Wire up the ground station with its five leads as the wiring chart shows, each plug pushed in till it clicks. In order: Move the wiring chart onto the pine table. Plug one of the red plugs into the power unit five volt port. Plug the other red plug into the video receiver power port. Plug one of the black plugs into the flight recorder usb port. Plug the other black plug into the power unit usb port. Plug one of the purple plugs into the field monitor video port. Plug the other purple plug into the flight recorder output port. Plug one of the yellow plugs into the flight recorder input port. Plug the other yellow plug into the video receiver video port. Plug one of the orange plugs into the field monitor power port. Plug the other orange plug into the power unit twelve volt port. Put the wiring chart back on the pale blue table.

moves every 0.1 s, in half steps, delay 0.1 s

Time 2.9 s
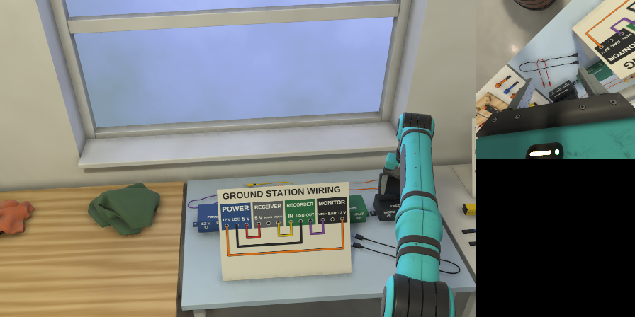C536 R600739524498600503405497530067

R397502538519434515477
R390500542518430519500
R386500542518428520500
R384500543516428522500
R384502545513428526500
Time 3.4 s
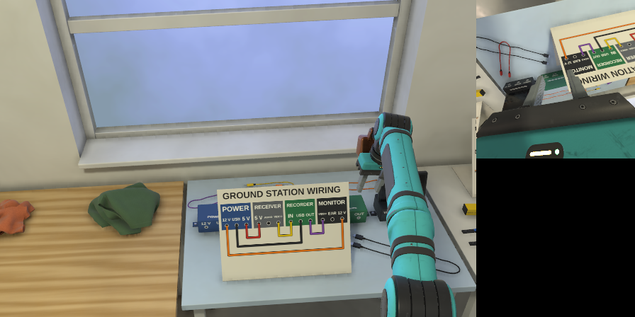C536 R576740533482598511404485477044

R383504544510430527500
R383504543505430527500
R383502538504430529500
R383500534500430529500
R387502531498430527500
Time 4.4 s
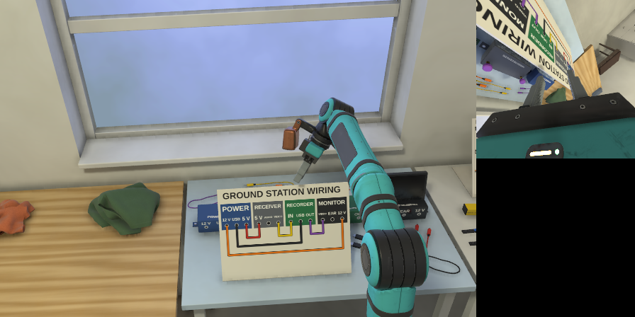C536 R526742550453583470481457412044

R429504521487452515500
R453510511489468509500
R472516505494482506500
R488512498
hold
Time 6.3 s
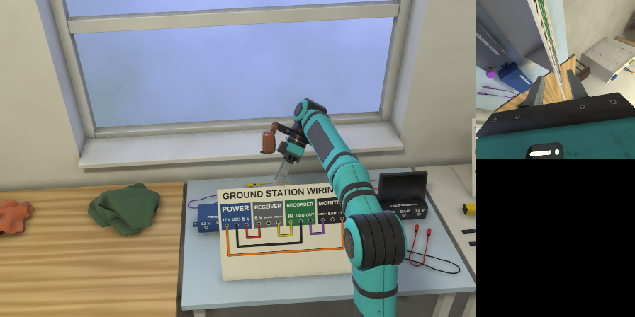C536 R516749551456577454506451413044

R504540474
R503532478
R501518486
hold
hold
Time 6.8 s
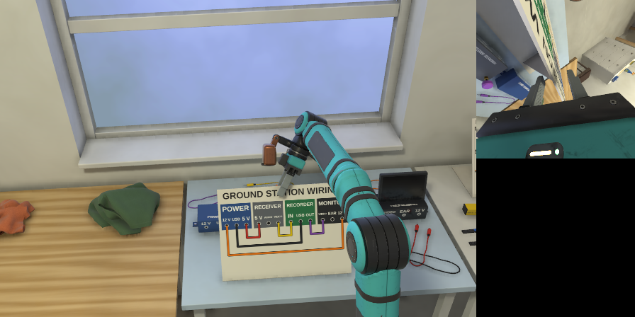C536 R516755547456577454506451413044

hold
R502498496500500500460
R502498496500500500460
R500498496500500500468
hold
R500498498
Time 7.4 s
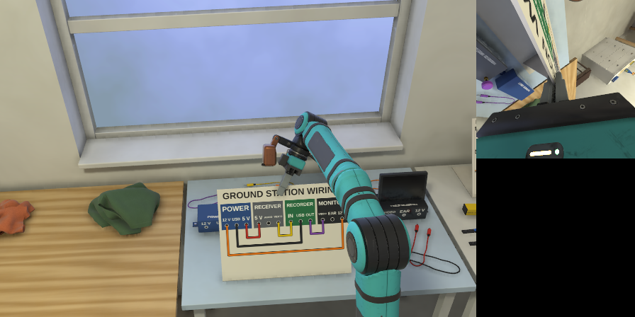C536 R516755547456577454505451413003

hold
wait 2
R501480492
R501462486
R500438476
R492428469
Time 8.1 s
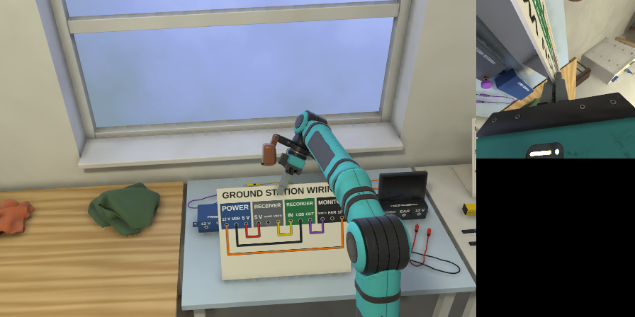C536 R516752546456577454505451413003

R460436471498500500500
R423454475
R395472480
R383484481
R377488479
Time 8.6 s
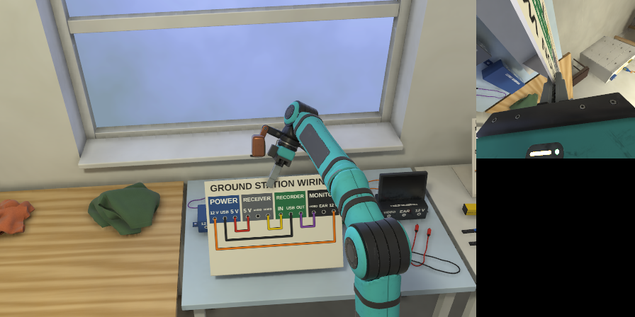C536 R503742540456577454505451413003

R373490478
R373492478
R375496482
R375498484
R375500484
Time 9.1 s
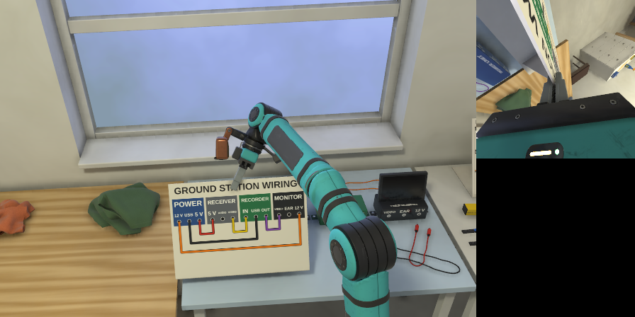C536 R475741537456577454505451413003

R375502484
R375500482
R375498482
R373496482
R371494480
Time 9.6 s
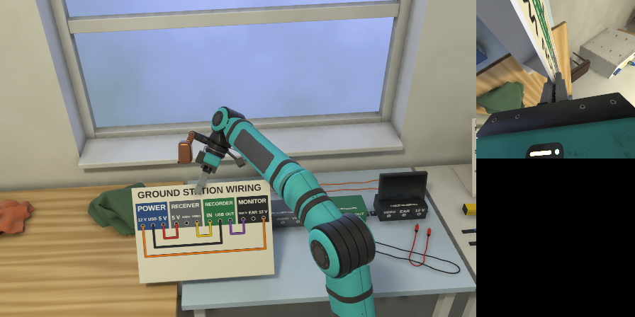C536 R447742534456577454505451413003

R371494478
R371494478
R371494478
R371498482
R371502484
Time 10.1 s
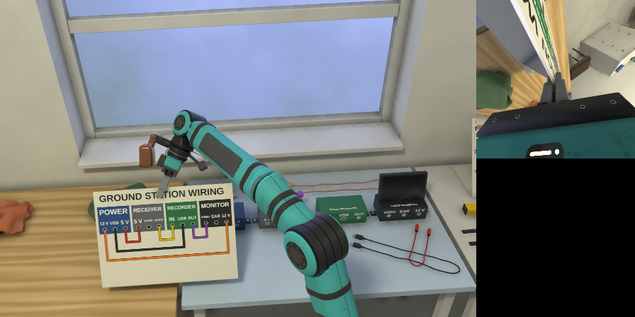C536 R419741530456577454505451413003

R373504486
R373500484
R373496482
R373496482
R383508483
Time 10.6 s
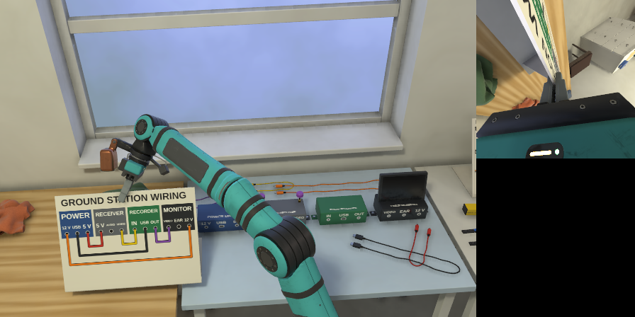C536 R390742527456577454505451413003

R401524486
R436538492
R468544496
R492540500
R502530500
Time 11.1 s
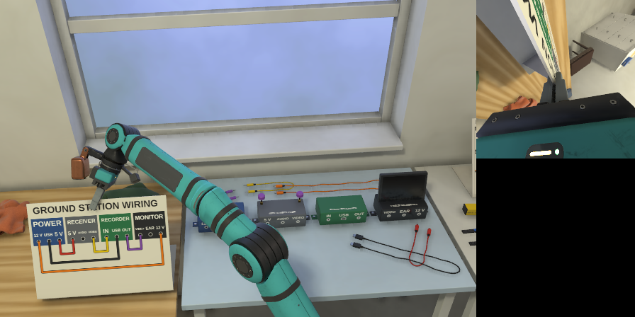C536 R373749525456577454505451413003

R504518498
hold
hold
hold
hold
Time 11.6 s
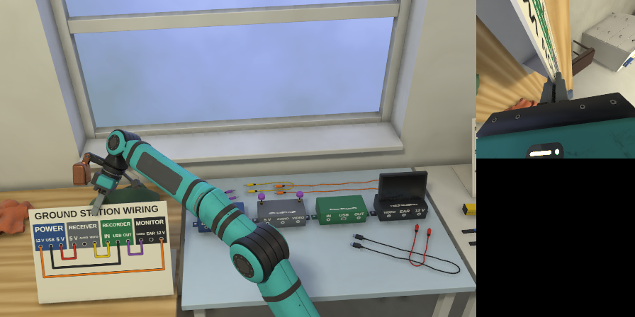C536 R374753525456577454505451413003

R502500498
R502502500
R502506500
R502506500
R504506498
R504506496
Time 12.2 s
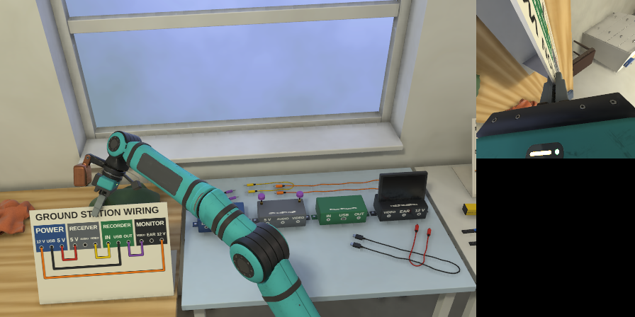C536 R374755526456577454505451413003

hold
R500496498500500500500
hold
hold
hold
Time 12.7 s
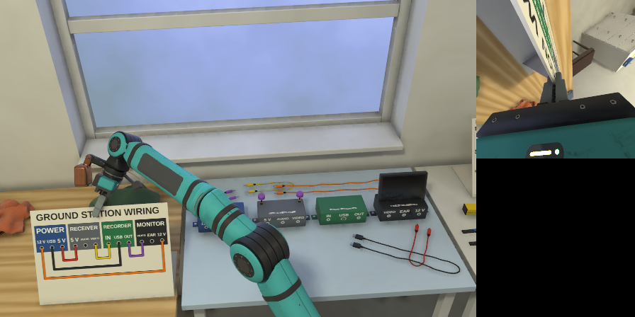C536 R374755526456577453505450414003

hold
hold
R500496496502500500533
hold
hold
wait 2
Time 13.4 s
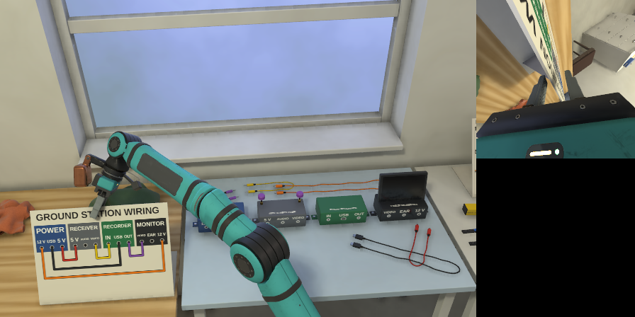C536 R374755526456577454505451413036

hold
R502480506
R503460516
R512440529500502500500
R528434534502506500490
R564448530504514500500
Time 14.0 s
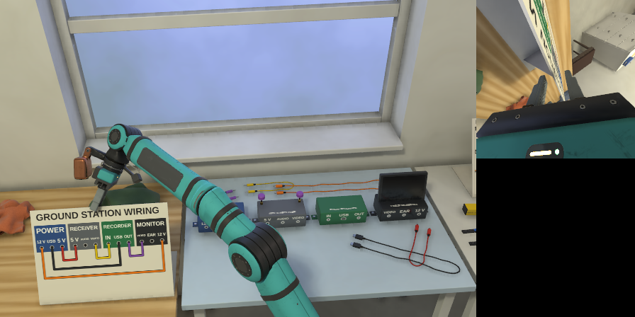C536 R376747530455577454504451413035

R599470523506520498500
R626488515506524498500
R634498515506524498500
R635506516508524498500
R636508519508526497500
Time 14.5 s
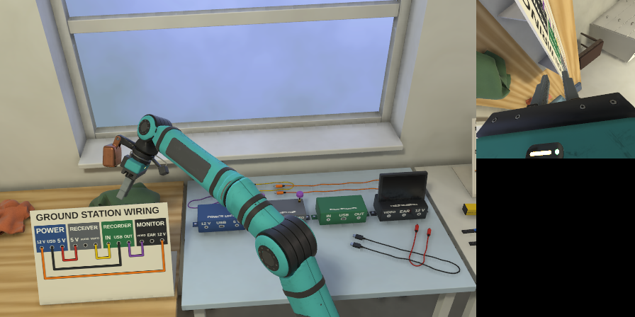C536 R401744535449579465489454412026

R639506517507526495500
R639504518507526495500
R636502517507526494500
R632502516507526496500
R632502515507524496500
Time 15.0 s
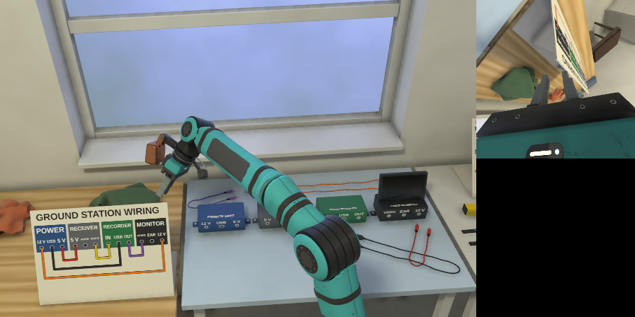C536 R430746540446581480471459414026

R632502516506524494500
R632502516506526493500
R634504514506526493500
R638504514508526494500
R641506513506526494500
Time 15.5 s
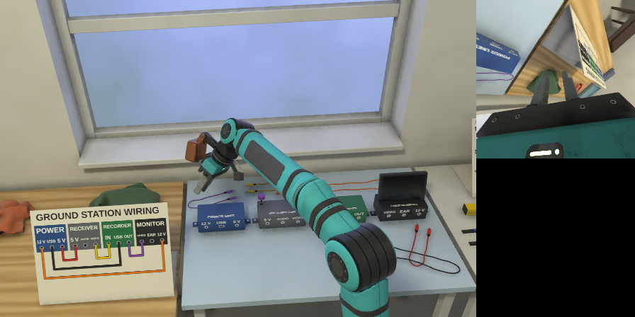C536 R460747544446584494453464420026

R641506511506526494500
R639506509505526492500
R636506510504524492500
R635508513504524492500
R636508517505526493500
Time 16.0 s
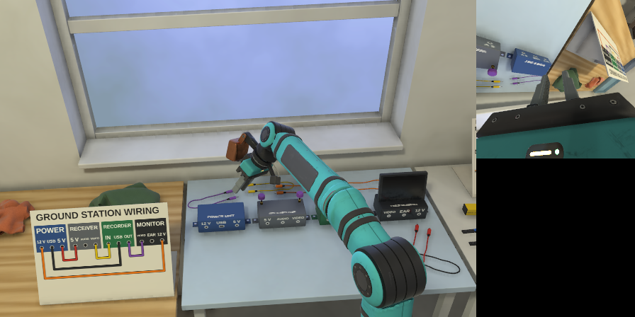C536 R490750547449586506437468429026

R636506518505526493500
R638502517504526493500
R639498517504526490500
R638498516504526490500
R635498515502526491500
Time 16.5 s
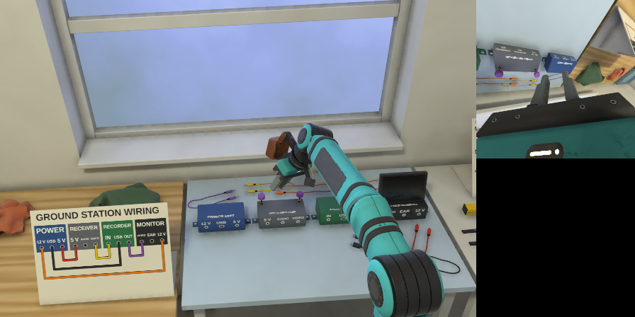C536 R520751551456588518423473442026

R638498513503526492500
R640494511503526492500
R643496512503526492500
R644500514501526491500
R640504517500526491500
